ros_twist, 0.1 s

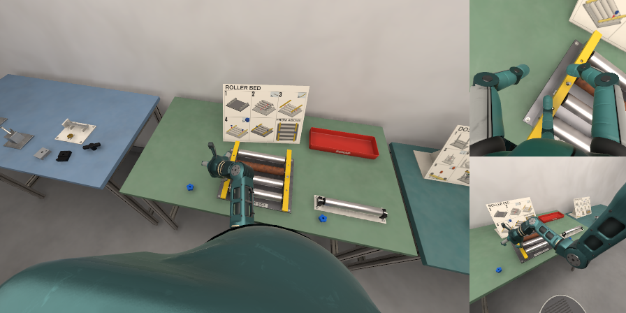R 499 262 113, 51 32 -80, 32 -93 -17, 67, tips 0 -42 152, 37 21 152, -36 21 152. Base. Camera 96 26 861, 52 21 -83, 37 -93 0

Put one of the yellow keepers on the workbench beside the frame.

twist: {linear: {x: 0.048, y: -0.046, z: -0.024}, angular: {x: -0.06, y: 1.32, z: -1.37}}
gripper: {position: 0.067}
thumb: {thumb_x: 0.000, thumb_y: 0.000, thumb_z: 0.000}
index: {index_x: 0.000, index_y: 0.000, index_z: 0.000}
middle: {middle_x: 0.000, middle_y: 0.000, middle_z: 0.000}
cmd_vel: {linear: {x: 0.000, y: 0.000}, angular: {z: 0.00}}
